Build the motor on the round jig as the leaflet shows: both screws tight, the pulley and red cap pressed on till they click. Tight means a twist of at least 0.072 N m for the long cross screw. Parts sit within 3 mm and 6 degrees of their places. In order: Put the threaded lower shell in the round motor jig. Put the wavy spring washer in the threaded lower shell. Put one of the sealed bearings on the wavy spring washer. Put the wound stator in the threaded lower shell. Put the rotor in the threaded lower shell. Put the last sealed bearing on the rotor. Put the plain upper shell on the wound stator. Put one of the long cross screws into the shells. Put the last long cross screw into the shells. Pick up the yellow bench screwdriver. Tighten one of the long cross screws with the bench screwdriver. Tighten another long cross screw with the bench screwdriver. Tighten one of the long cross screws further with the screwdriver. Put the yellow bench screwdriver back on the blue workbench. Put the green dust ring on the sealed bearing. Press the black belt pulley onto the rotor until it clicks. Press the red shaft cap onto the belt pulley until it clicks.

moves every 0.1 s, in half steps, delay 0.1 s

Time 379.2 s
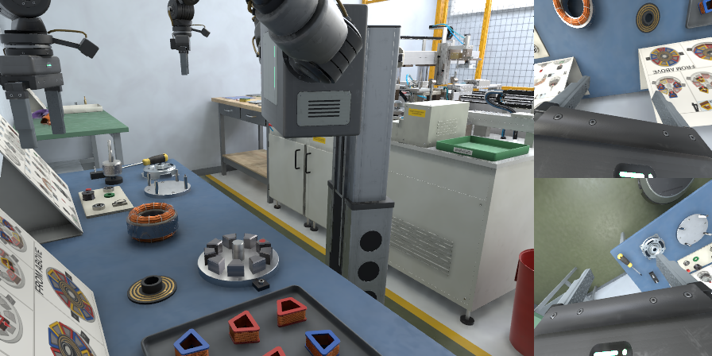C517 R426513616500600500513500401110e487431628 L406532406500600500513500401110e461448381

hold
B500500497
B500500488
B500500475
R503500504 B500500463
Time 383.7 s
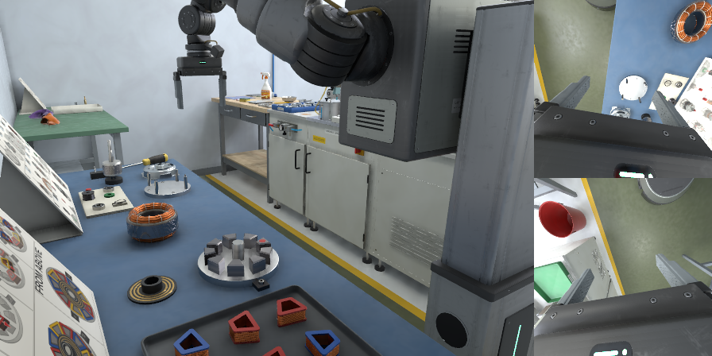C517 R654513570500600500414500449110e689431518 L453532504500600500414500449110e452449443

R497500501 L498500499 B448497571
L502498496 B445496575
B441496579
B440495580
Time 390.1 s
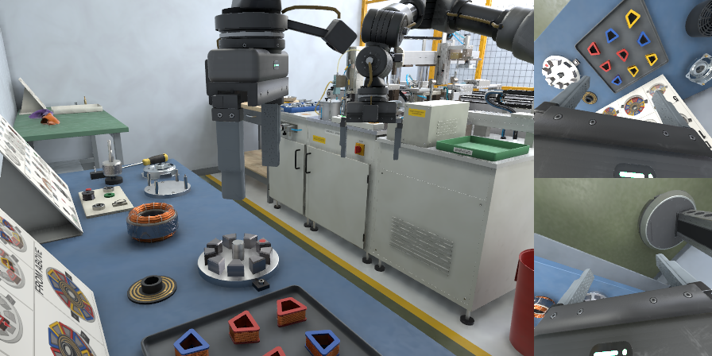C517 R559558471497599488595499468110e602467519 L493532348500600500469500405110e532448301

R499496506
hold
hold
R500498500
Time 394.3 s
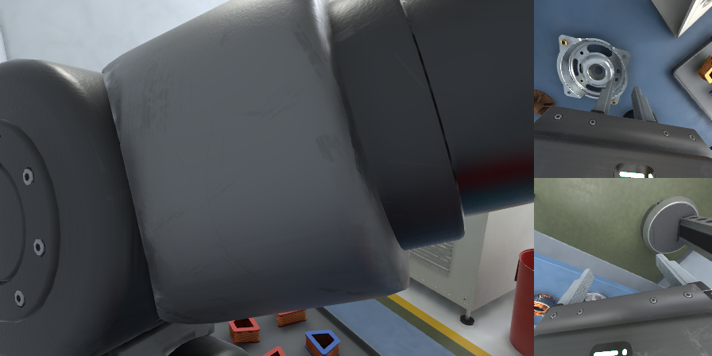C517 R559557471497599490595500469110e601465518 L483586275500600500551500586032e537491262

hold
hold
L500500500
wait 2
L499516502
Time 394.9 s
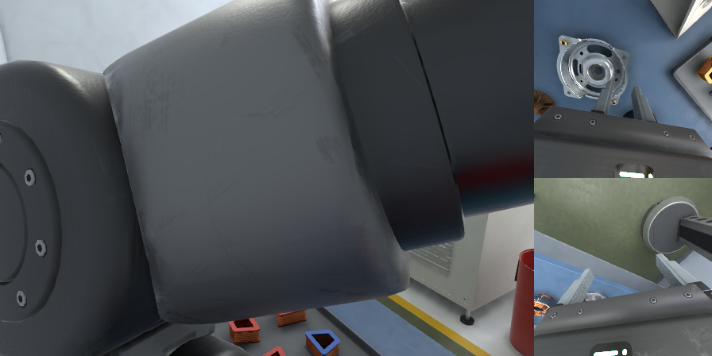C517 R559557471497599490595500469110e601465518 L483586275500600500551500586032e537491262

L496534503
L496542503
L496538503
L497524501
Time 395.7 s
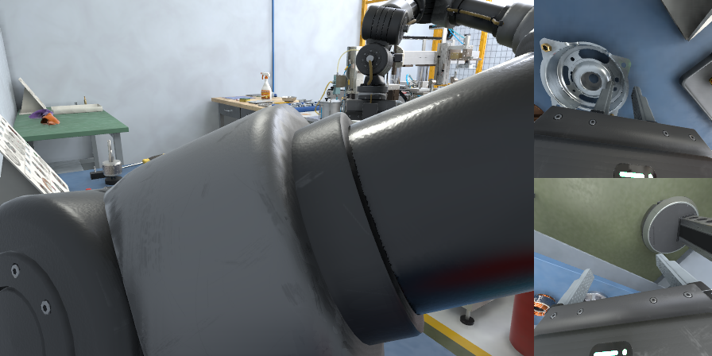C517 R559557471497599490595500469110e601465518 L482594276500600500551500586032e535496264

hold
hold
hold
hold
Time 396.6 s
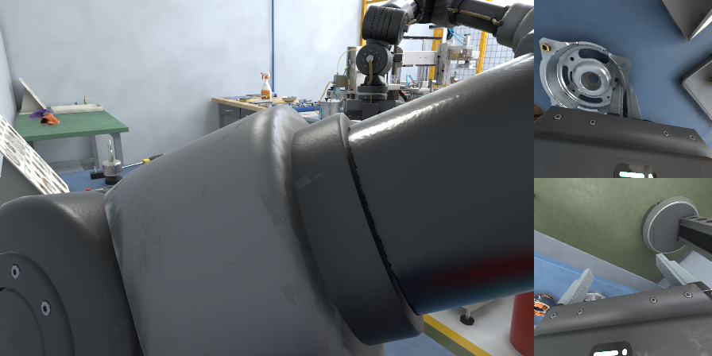C517 R559557471497599490595500469110e601465518 L482594276500600500551500586004e535496264

R535470520514500494500 L522416509
R534474517512500495500 L544408516
R520484513508500497500 L562410523
L572420526
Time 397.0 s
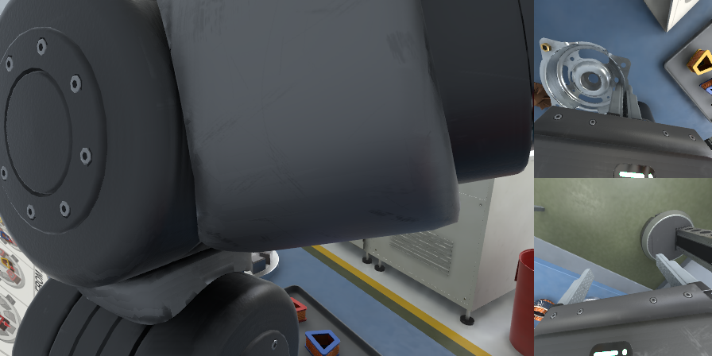C517 R565551475500600500595500469110e603459517 L489576279499600500551500586004e542487256

L584438530
L589452537e542480466
L590466549e532478478
L583470565e512482495
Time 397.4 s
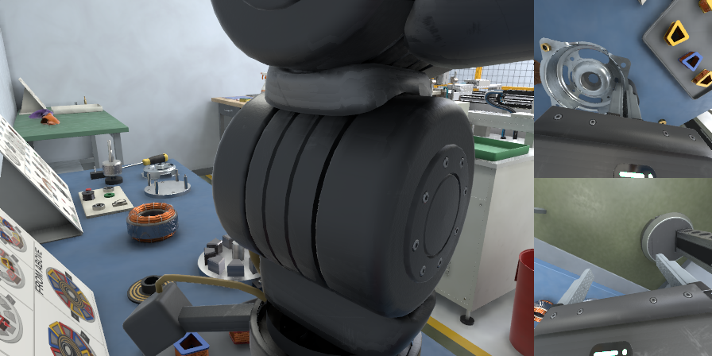C517 R565552475500600500595500469110e603459517 L504567284499600500551500586004e550484249

L562470584e488466519
L539468599e465456542
R499502502 L523468604e454450559
L518468608
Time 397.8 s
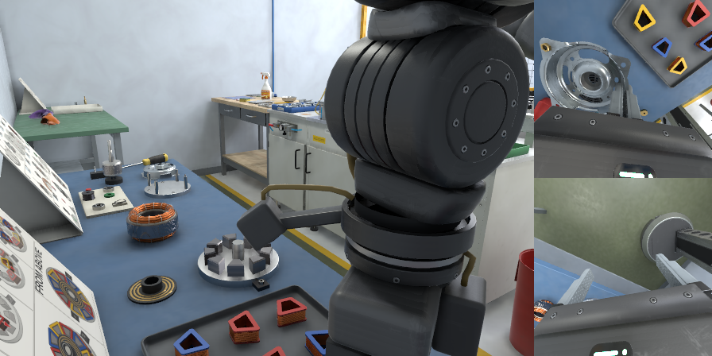C517 R565551475500600500595500469110e603459517 L515560304500600500551500586004e546476255

L519468607
L519466607
L519466607e455456583
L519466607e463440593
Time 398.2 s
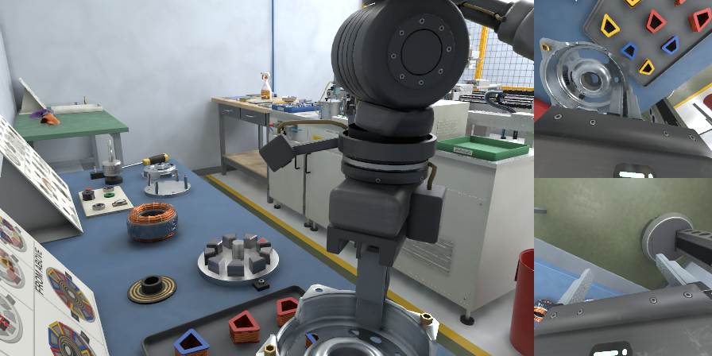C517 R565551475500600500595500469110e603459517 L519554325500600500551500586004e537467270

L517468603e471438595
L516470596e476452591
L515476575e482470570
L509482552
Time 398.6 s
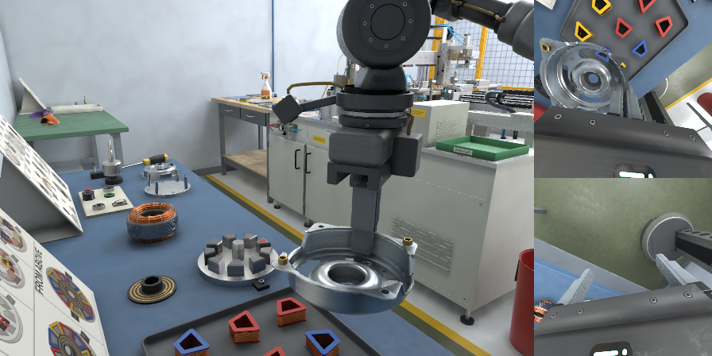C517 R565551476500600500595500469110e603459517 L522548344500600500551500586004e532458287

L505490525
hold
L500498500
hold
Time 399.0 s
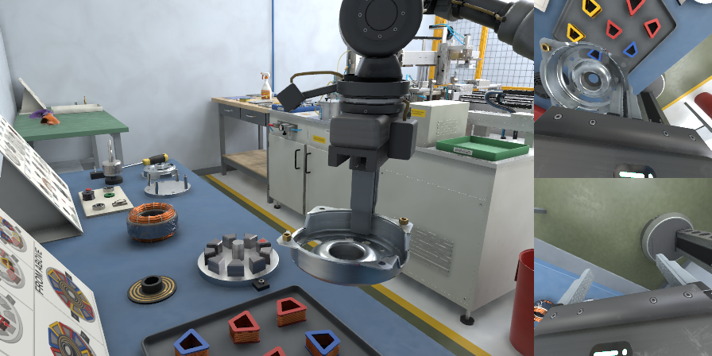C517 R565551475500600500595500469110e603459517 L523547347500600500551500586004e531457290

hold
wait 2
R503500499
hold
hold
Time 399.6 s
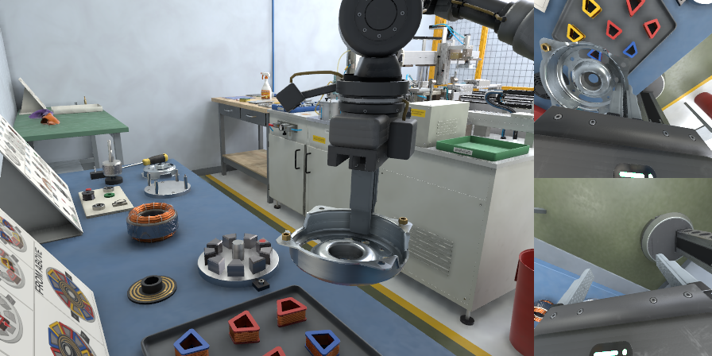C517 R565551475500600500595500469110e603459517 L523547347500600500551500586004e531457290

hold
B501500498
B504500492
B509500485
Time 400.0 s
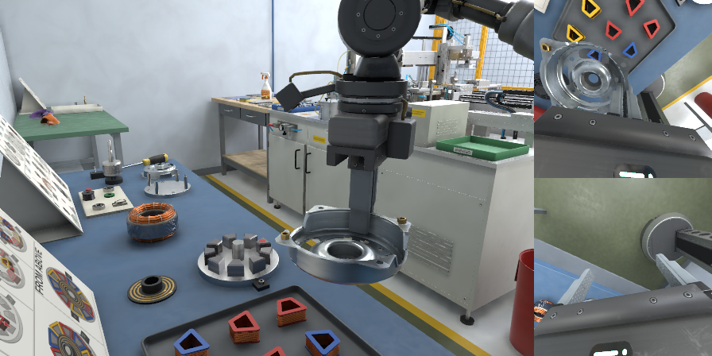C517 R566551476500600500595500468110e604459517 L522547348500600500552500586004e531457290

B515500478
R499502506 L497500505 B521500472
B525500467
L498500504 B530499461
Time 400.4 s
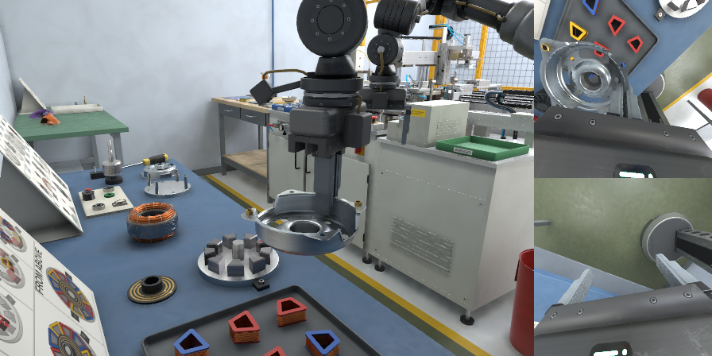C517 R569551486500600500591500459110e610459523 L513547363500600500560500580004e518457303

B534499455
B538499448
B540499443
B543499436
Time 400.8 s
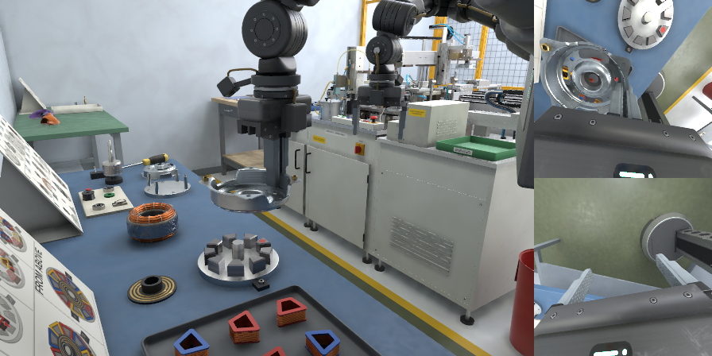C517 R575551507500600500582500442110e624459536 L497547397500600500574500567004e488457340

R504500502 L501498503 B547498430
B549498424
B549498422
B550498419
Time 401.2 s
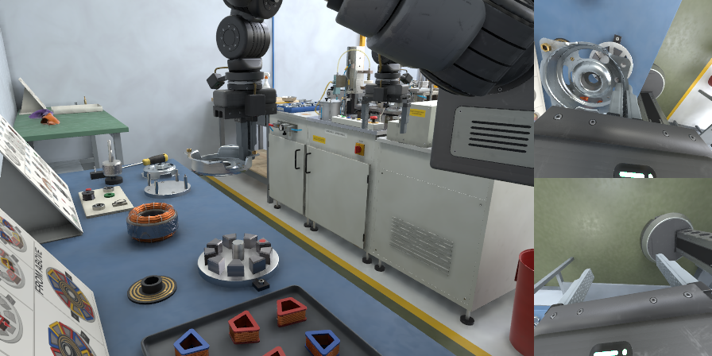C517 R588551529500600500566500425110e642459546 L486547440500600500587500548004e465457387

L504498502 B549497419
B550497418
B549497421
B547497423
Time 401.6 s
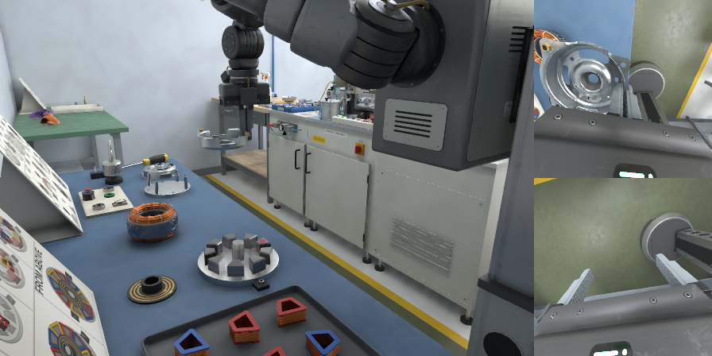C517 R604551547500600500549500413110e658459551 L486547481500600500596500529004e455457427

B545497424
B543498429
L502496496 B540498434
B536498439
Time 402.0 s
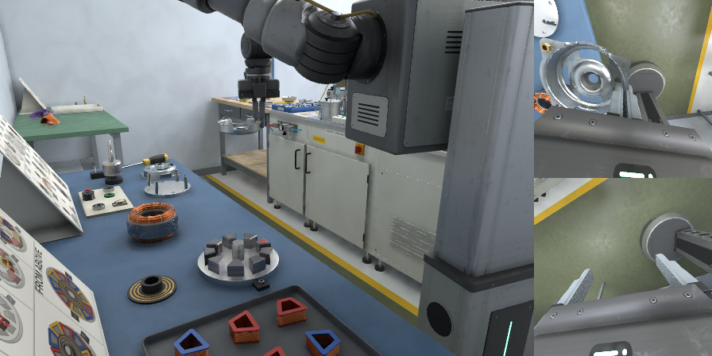C517 R627551562500600500526500404110e683459553 L497547527500600500600500505004e453457488

B533498445
B529499454
R499498497 B524499462
L497498496 B518499470
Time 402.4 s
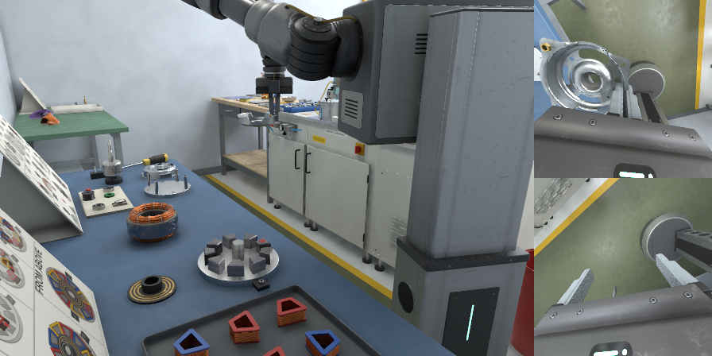C517 R642552568500600500512500401110e696459551 L508547552500600500600500491004e460457520

R497498496 B513500477
B508500485
R496498498 L498496495
hold
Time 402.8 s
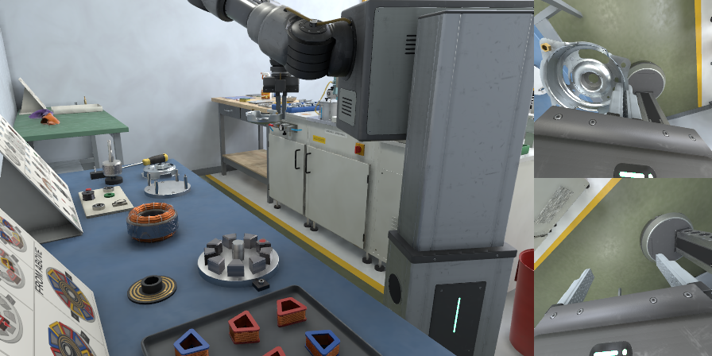C517 R646552569500600500508500400110e699459550 L512547559500600500599500486004e462457529

R499498497
hold
hold
hold
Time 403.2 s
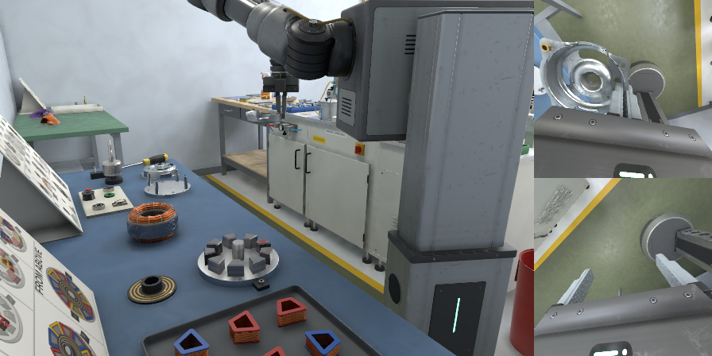C517 R646551569500600500508500400110e700459550 L512547558500600500599500486004e462457529

hold
hold
hold
B502500502
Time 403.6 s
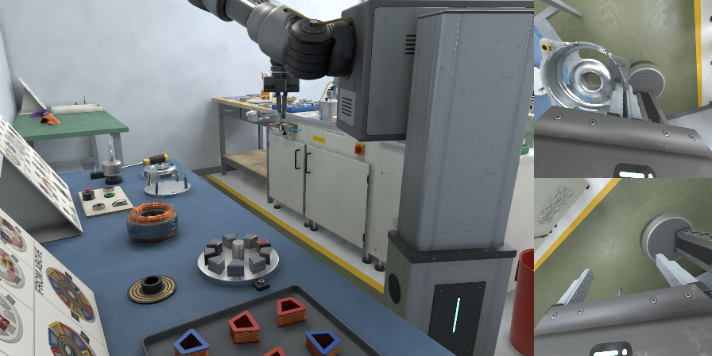C517 R646551569500600500508500400110e700459549 L512547559500600500599500486004e462457529

B507500507
B514500514
B522500521
B530501528
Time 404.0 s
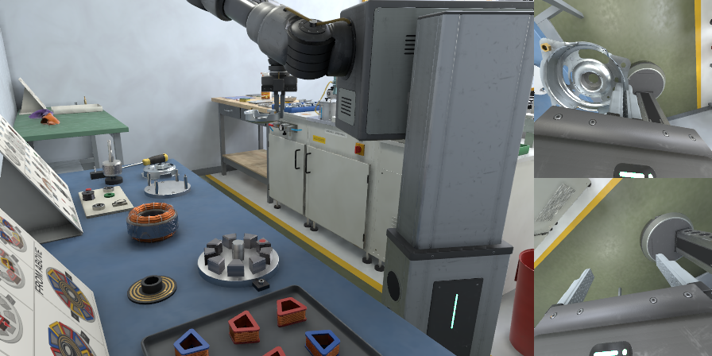C517 R644551574500600500510500401110e698459554 L509546560500600500599500488004e461457530

R497502505 B536501535
L496500503 B542502540
R497500501 B548502545
B553503548
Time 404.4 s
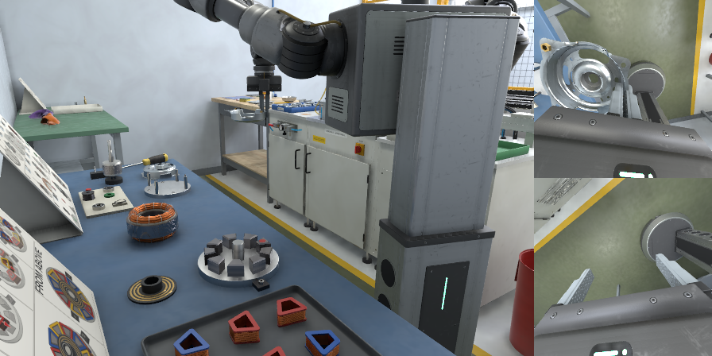C517 R625551599500600500523500403110e681459588 L494546569500600500600500501004e449456532

L497500501 B558503552
B563503556
R496500503 B566504559
B569504563
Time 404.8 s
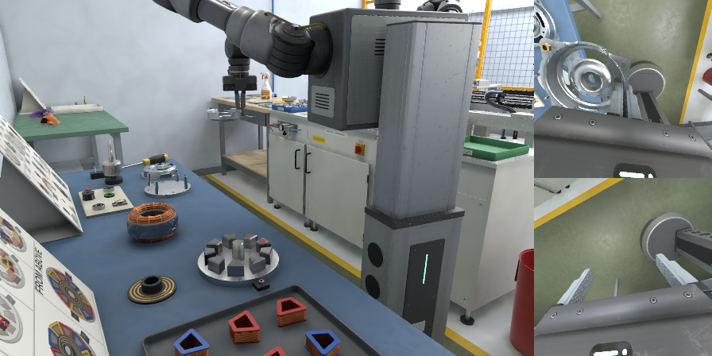C517 R596551630500600500539500408110e652459629 L471546578500600500598500518004e433456534

B570504562
L497500496 B572504564
B572505566
B573505566
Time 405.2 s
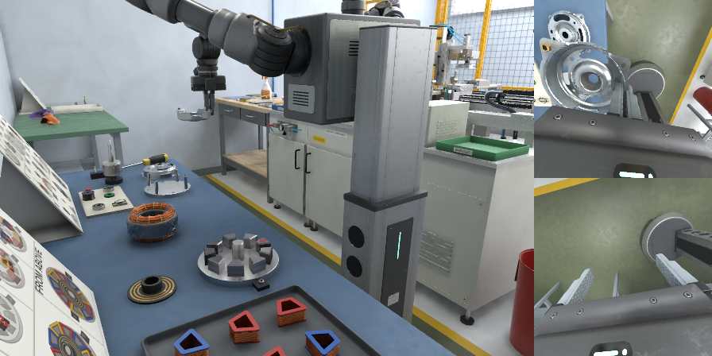C517 R556551659500600500556500417110e611459668 L444547583500600500593500537004e415457532

B572505564
B570504562
B568504561
L501498498 B564504557
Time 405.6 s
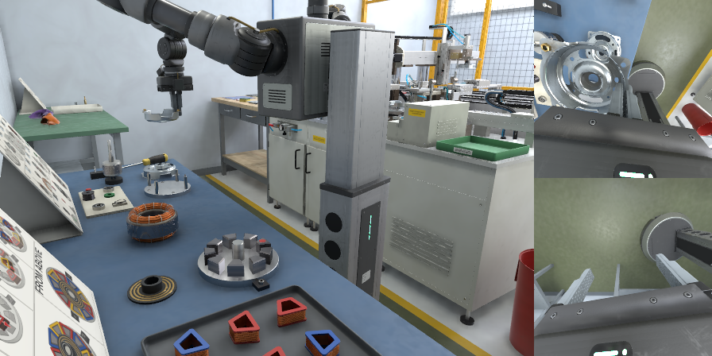C517 R511552679501600500571500429110e565459698 L416547583500600500584500554004e398457528

B561504555
B556503549
B550503543
B545502540
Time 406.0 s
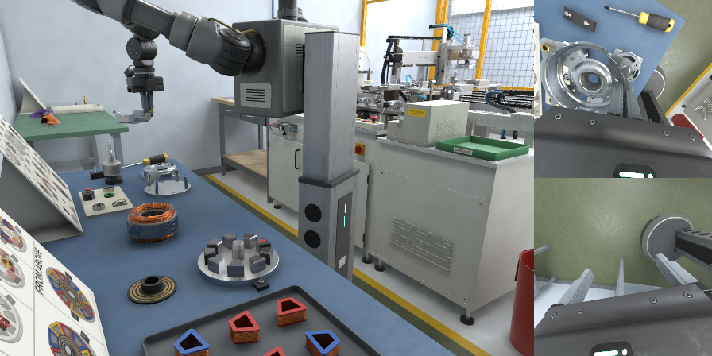C517 R477551688501600500580500440110e532459713 L396547580501600500576500565004e388457523

B539502535
R505498498 L503496499 B532502528
B526501523
L504496500 B519501515
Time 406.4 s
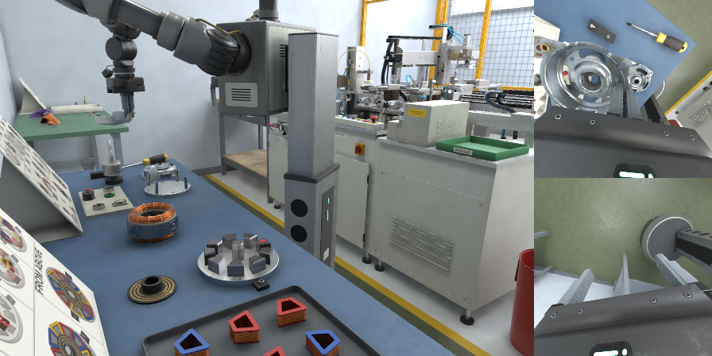C517 R452551691501600500586500449110e502459722 L383547575501600500569500573004e379457517

B512501510
R506500501
B500501507
B499501517
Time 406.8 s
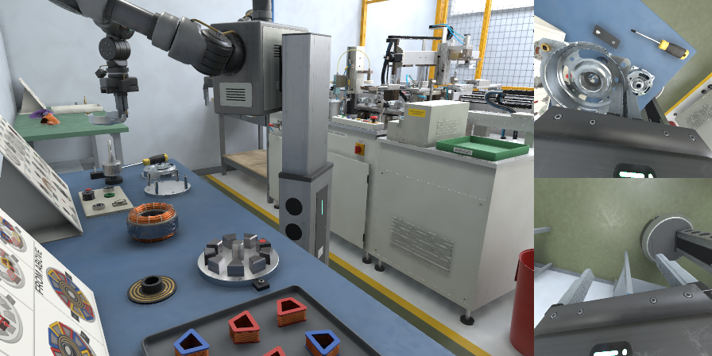C517 R446552692500600500587500450110e492459725 L379547575500600500567500574004e376457517

L501498498 B499501530
R496498495 L496500495 B499501539
L496502495 B498501547
B498501555
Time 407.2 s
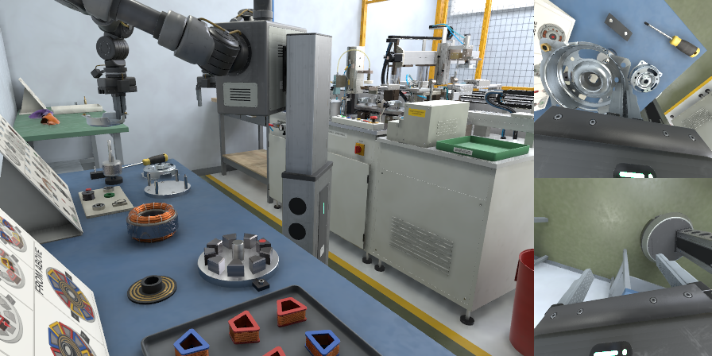C517 R435551684500600500592500460110e477459722 L381547560500600500559500581004e384457502

L504498497 B498501562
R503498499 B498501568
R499500497 B498501573
B498501577
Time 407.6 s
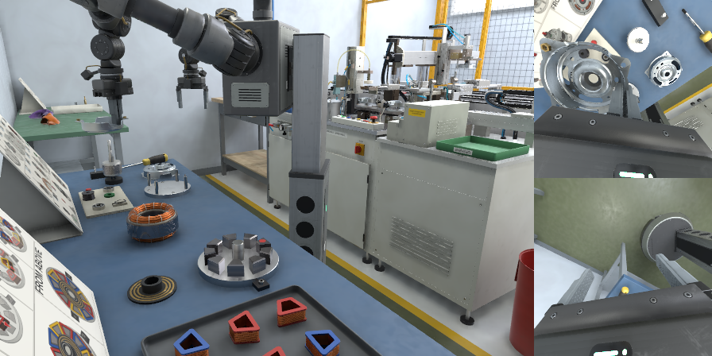C517 R416551667500600500598500479110e450459713 L388547535500600500542500591004e402457479

B497501581
L501498498 B497501582
B497501583
B497501579
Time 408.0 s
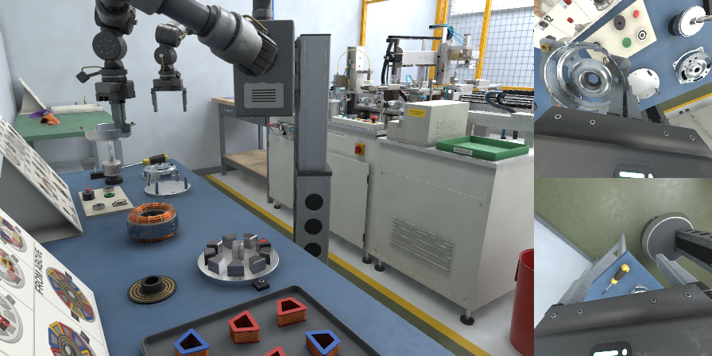C517 R398551642500600500600500503110e420459694 L403547507500600500519500598004e430457456

L502498501 B497501576
B497501573
B497501568
B497501561
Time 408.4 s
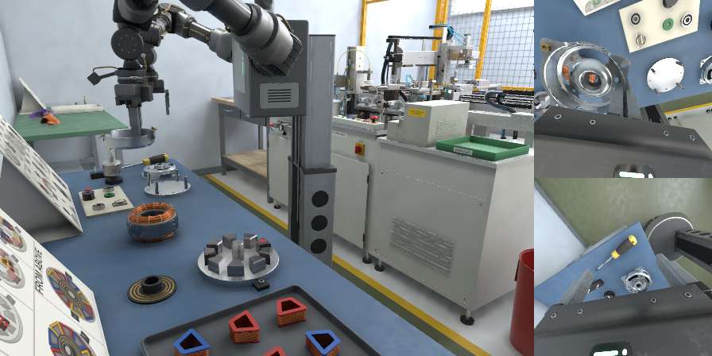C517 R388551616500600501597500525110e398459672 L422547485500600500497500600004e459457441

B498501553
R501500503 B498501546
L498498504 B498501535
R500500504 B498501525
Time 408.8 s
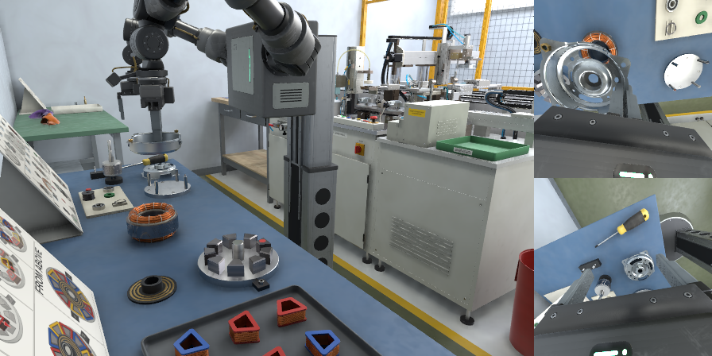C517 R385551598500600501593500538110e386459655 L436547474500600500483500599004e479457436

B499502515
R499500506 L498498504
hold
L497498501
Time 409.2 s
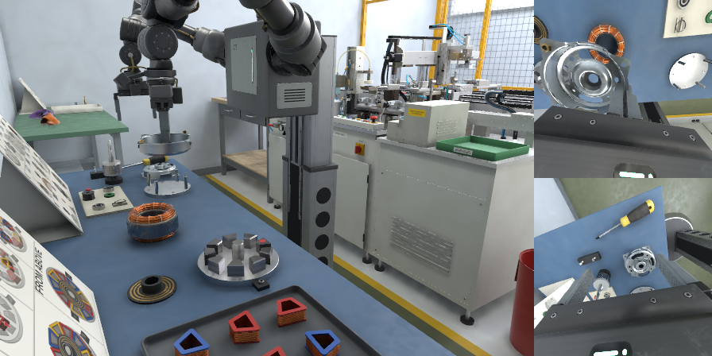C517 R384551596500600501591500540110e385459652 L439547472500600500480500598004e483457435

hold
hold
hold
B500500500
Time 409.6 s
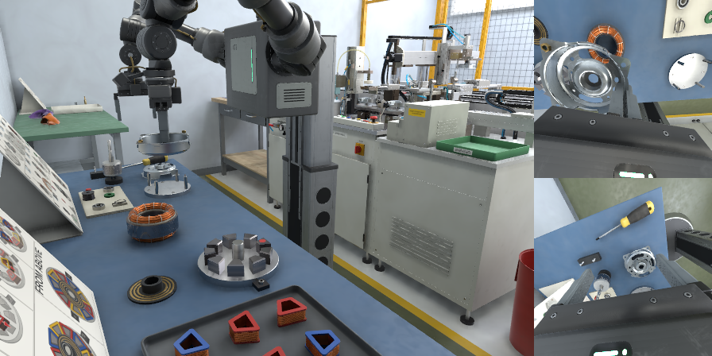C517 R384551596500600500592500540110e385459652 L438547472500600500480500598004e483457435

hold
hold
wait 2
L497512523500496500500
L490528549500492500500
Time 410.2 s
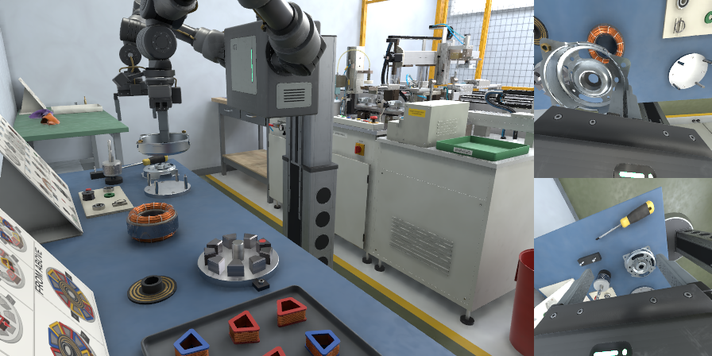C517 R384551596500600500592500540110e385459652 L438547472500600500480500598004e482457435

L484544575498486499500
L480552591498484499500
L480556600500482500500
L480556600500482500500e408530565
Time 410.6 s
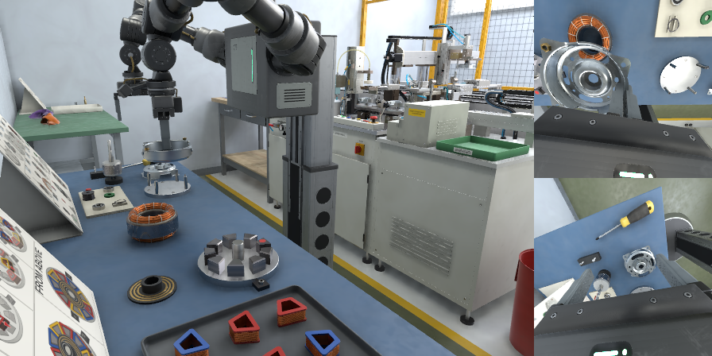C517 R384551596500600500592500540110e385459652 L435556488501600500471500596004e465462444

L483558599499482502500e409534572
L482556596499482502500e414536579
L482556596500482500500
L482552592500484500500
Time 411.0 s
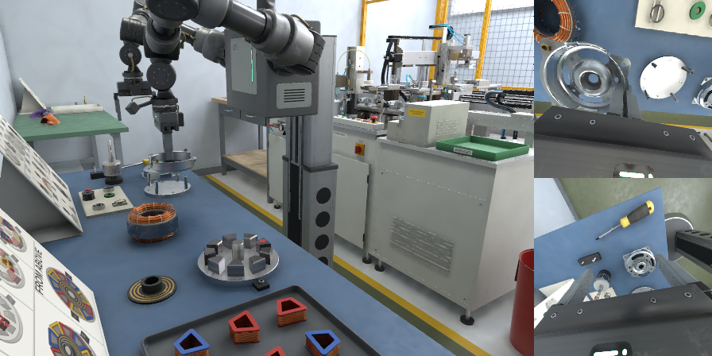C517 R384551596500600500592500540110e385459652 L432567505500600500460500592004e451468456

L487542574500488500500
L490528554499490502500
L495514527
hold
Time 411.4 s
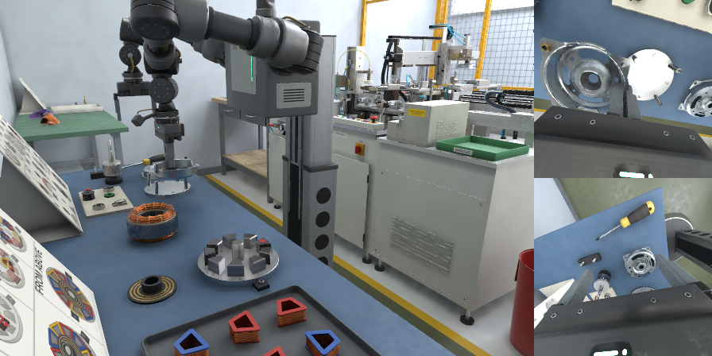C517 R384551596500600500592500540110e385459652 L428576521500600500452500587004e440476469

hold
hold
hold
hold
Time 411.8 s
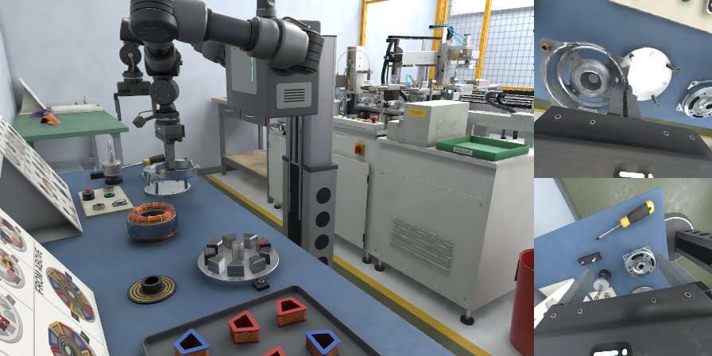C517 R384551596500600500592500540110e385460652 L428576522500600500451500587004e439477470

hold
L488498523
L474498545501500498500
L462496568
L459496576e472498576
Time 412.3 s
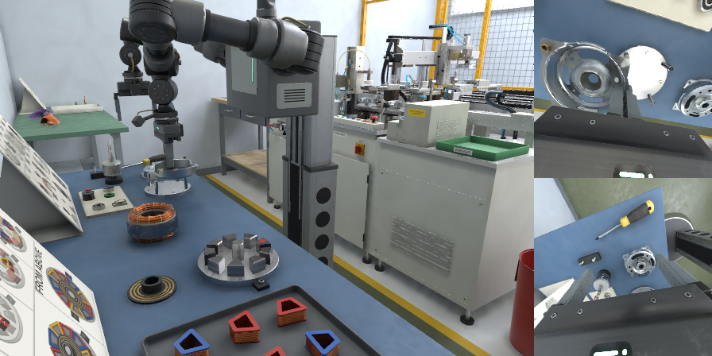C517 R384551596500600501592500540110e385459652 L426576526500600500451500587004e437477474

L456496581
L459500576
L470516554
L483534532
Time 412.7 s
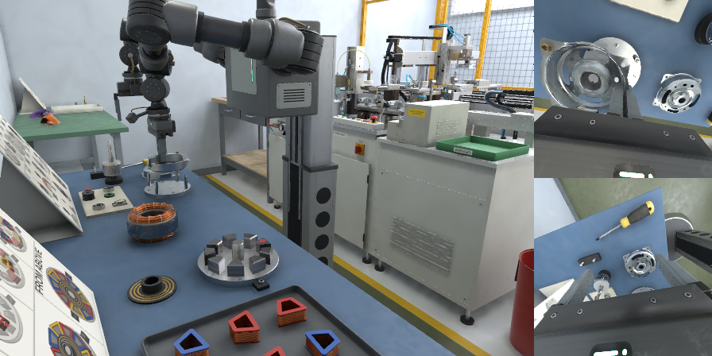C517 R384551596500600500592500540110e385460652 L416576543501600500451500587004e431479492

L494542511
L499538502
L501522498
hold
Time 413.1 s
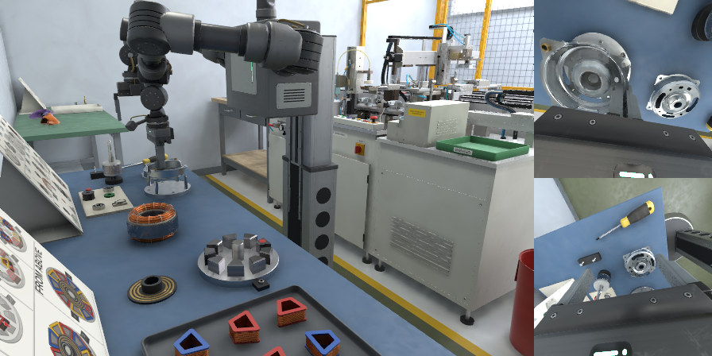C517 R384551596500600500592500540110e385460652 L415584545500600501451500587004e430485494

hold
hold
hold
L500510500
